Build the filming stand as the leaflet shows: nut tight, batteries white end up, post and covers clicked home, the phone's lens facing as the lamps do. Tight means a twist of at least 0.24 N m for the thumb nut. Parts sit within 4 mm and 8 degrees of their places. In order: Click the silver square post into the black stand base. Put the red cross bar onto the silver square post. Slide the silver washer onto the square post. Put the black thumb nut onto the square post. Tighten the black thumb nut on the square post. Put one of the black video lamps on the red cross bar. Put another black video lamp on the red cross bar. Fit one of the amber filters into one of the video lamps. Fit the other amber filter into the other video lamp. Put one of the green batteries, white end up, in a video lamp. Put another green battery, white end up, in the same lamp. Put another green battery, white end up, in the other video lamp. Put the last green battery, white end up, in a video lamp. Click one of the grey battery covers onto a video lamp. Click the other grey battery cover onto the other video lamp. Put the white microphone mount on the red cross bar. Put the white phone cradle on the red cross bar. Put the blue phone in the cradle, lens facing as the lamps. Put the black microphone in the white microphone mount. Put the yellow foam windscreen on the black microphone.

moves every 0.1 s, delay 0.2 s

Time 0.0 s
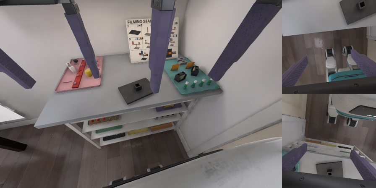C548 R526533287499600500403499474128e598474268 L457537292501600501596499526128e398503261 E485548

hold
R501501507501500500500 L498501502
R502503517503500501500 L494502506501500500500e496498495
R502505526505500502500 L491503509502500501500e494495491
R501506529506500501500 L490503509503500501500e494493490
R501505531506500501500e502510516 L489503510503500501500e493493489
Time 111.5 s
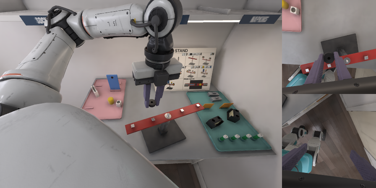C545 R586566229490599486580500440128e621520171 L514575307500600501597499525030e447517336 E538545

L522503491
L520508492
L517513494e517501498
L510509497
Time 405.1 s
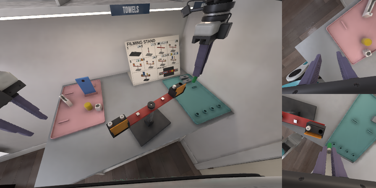C548 R558558328511599487574500568013e603502284 L414579281500600501512499599045e365533230 E497548

R485505500500506501500
R490510499500503501500
R495508499
R499503500500501500500
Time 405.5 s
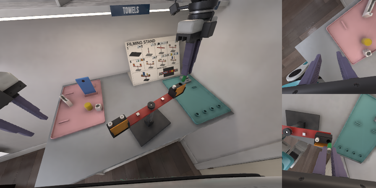C548 R548558328510599486581500558013e596500287 L414579281500600501513499599045e365533230 E497548

hold
hold
hold
hold
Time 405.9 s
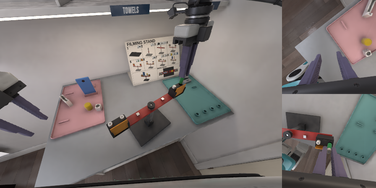C548 R546560328509599486582500557013e596501288 L414579281500600501512499599045e365533230 E497548

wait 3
R501501500
hold
R500501500
R500501500
hold
hold
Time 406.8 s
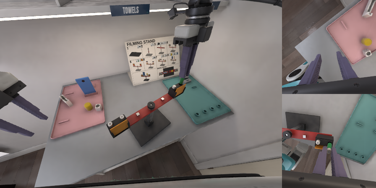C548 R547561328509599486582500557013e596501288 L414579281500600501512499599045e365533230 E497548

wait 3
R500501500
R500503500
R500504500
R501504500
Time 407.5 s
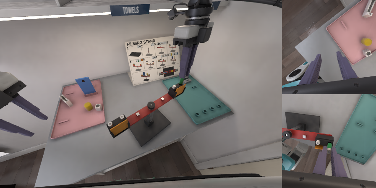C548 R547561328509599486582500557013e596501288 L414579281500600501512499599045e365533230 E497548

R500504500
R499504500
R499504500
R500504500
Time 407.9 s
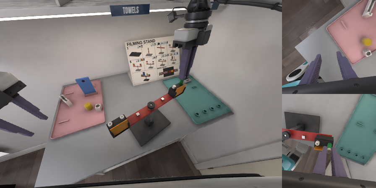C548 R547563328509599486582500557013e597502288 L414579281500600501512499599045e365533230 E497548

R500504500
R500504500
R500504500
R500505500
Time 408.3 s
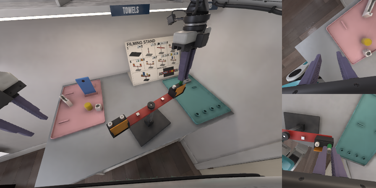C548 R547565328509599486582500557013e597503288 L414579281500600501512499599045e365533230 E497548

R500505500
R500505500
R500504500
R500504500
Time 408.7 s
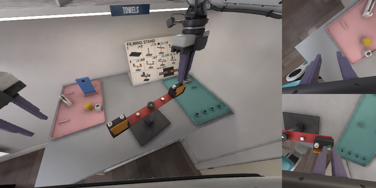C548 R547567328509599486582500557013e597504289 L414579281500600501512499599045e365533230 E497548

R500504500
R500504500
R500504500
R500504500
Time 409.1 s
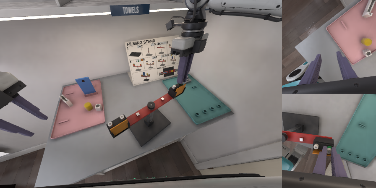C548 R547569328509599486582500557013e598504289 L414579281500600501512499599045e365533230 E497548

R500505500
R500504500
R500503500
R500503500
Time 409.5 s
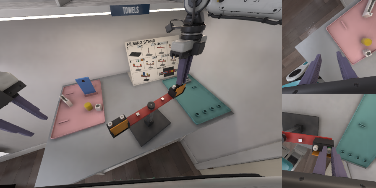C548 R547571328509599486582500557013e598505289 L414579281500600501512499599045e365533230 E497548

R500503500
hold
R500500500
hold
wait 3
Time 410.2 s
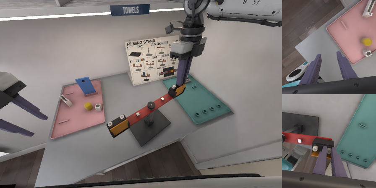C548 R547572328509599486582500557013e598506289 L414579281500600501512499599045e365533230 E497548

hold
R500500500500500500514
R500499500500500500512
hold
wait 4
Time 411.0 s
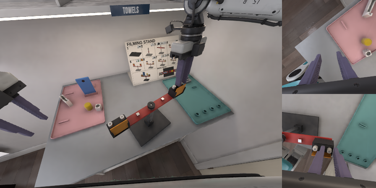C548 R547571328509599486582500557025e598506289 L414579281500600501512499599045e365533230 E497548

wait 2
R501488500
R502478500500499500497
R502483500500496500507
R502494502500493500514
R504500505501490501500
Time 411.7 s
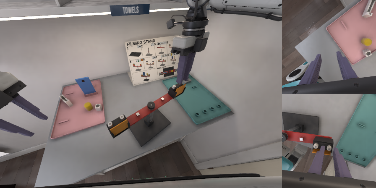C548 R547566328509599486582500557025e598504289 L414579281500600501512499599045e365533230 E497548

R506502507501488501497
R508502509501487501500
R511502513501487501493
R513503516501486501500
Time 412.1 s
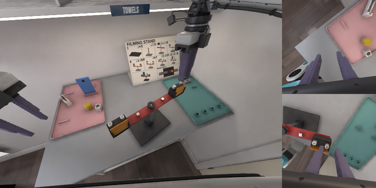C548 R549565330510599489573501568039e598504288 L414579281500600501513499599045e365533230 E497548

R515504518501486501500
R516505519501486502500
R517506520502485502493
R517506520502485501500
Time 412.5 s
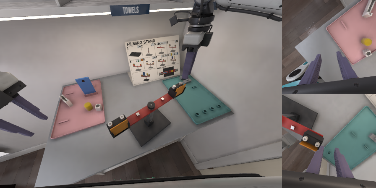C548 R555566337510599492557501582032e600507289 L414579281500600501512499599045e365533230 E497548

R515505519502485501500
R513506517501484501497
R512507517501484501500
R511509516501485502500
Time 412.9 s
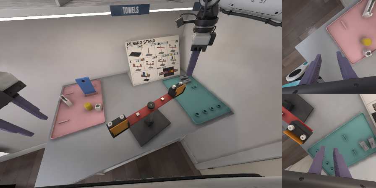C548 R562569345509600496537500593025e601510289 L414579281500600501512499599045e365533230 E497548

R511512515500485502500
R511513515500484502500
R510514515500485502500
R510515514500485501500
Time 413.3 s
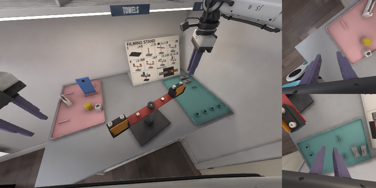C548 R567573352506600499514500599022e602513291 L414579281500600501512499599045e365533230 E497548

R509517514500485501500
R507518515501486502500
R507518515501487502500
R507517514500487501500
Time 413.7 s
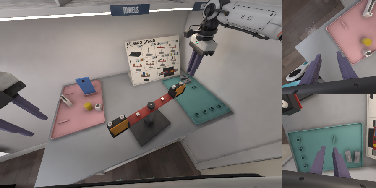C548 R572580359504600499490501599022e601518293 L414579281500600501512499599045e365533230 E497548

R507516513500488501500
R507517512501489501500
R508517511501490501500
R507516511500490501500
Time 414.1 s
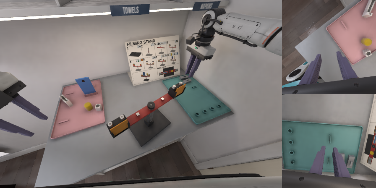C548 R575588365501600500470501596022e598523295 L414579281500600501512499599045e365533230 E497548

R505514509500491501500
R502508505
hold
hold
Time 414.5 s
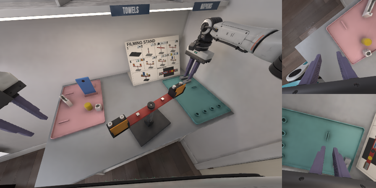C548 R578595370500600500456500590022e595527297 L414579281500600501512499599045e365533230 E497548

R500500500
hold
R502500500 B500500501
R503500499 L499500499 B500500503
R503500499 L499500498 B500500505
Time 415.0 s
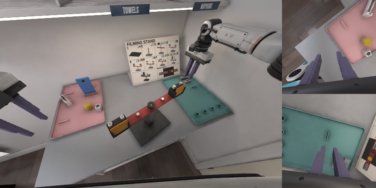C548 R578595370500600500456500590022e595528297 L414579281500600501512499599045e365533230 E497548

R503500498 L498500497500499500500 B500500507
R505500498500501500500 L498500497 B500500509
R507499497 L498500498500499500500 B500500511
R509499495500502500500 L498500498 B500500512
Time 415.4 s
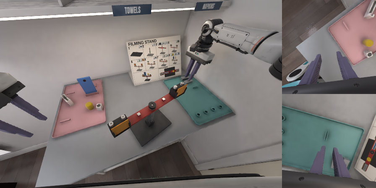C548 R579595370500600500456500590022e596528297 L414579281500600501512499599045e365533229 E497548

R511500494 L498500497500499500500 B500500514
R513500493500502500500e511496494 L498500497 B500500516
R514500493500503500500 L498500498500499500500 B500500517
R516500491500503500500 L498500498 B500500518
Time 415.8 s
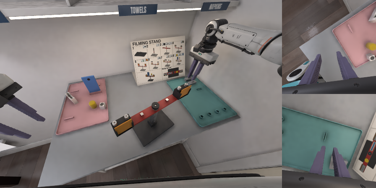C548 R583595368500600501458499591022e600527295 L413579279500600501511499599045e365534227 E497548

R518500490500503500500 L499500498 B500500520
R519500489499504500500 L499500498500499500500 B500500521
R520500488499504500500 L499500498 B500500522
R521500487500504500500 L499500499 B500500522
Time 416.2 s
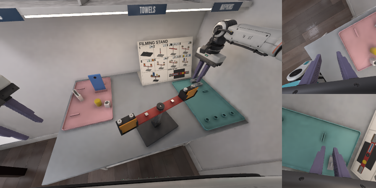C548 R590595364500600501462499593022e606526291 L412579278500600501510499600045e365534225 E497548

R522500486500504500500 L499500499 B500500523
R522500486500504500500 B500500523
R522500485500505500500 L499500499 B500500524
R522500484500505500500 B500500524
